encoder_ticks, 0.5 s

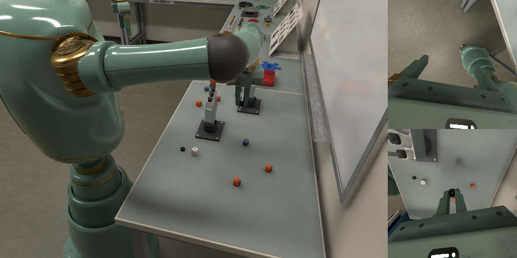R joints 109 40 -111 94 -110 93 -43, 509 -221 230, 1 -2 -100, 92 -39 2, 14. L joints -33 80 58 128 151 -142 87, 293 438 304, 0 0 -100, 0 -100 0, 110. Torso joints 367. Base. Camera 46 -850 711, 33 72 -61, 91 -42 0
3288,2501,789,3122,800,3106,1560,14,1668,2954,2713,3508,3766,432,3036,110,367,0,0,2048

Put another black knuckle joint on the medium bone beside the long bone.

3303,2303,857,3028,831,3182,1775,0,1668,2953,2713,3508,3767,432,3035,110,367,0,0,2048
